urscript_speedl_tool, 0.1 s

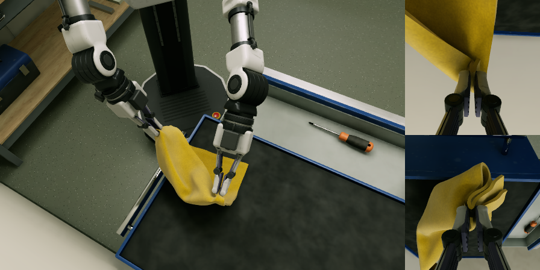R -158 674 394, 40 90 -18, 40 0 92, 7. L 6 648 226, -27 56 -78, 93 -5 -36, 4. Camera 1766, -5 88 48, 100 5 0

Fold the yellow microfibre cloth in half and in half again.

speedl(in_tool([0.000, 0.000, 0.000, 0.00, 0.00, 0.00]), a=5) # right
rq_move(237) # right
speedl(in_tool([0.115, 0.011, -0.022, -0.01, 0.47, -0.01]), a=5) # left
rq_move(255) # left
